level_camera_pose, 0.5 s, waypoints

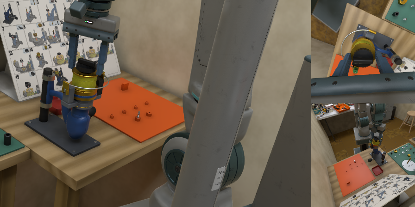R -88 359 908, 0 100 0, -99 0 17, 54. Camera 564, 8 42 90, 98 -19 0
R478590477500600500401500517054

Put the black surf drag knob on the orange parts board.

R478590477500600500472500596054
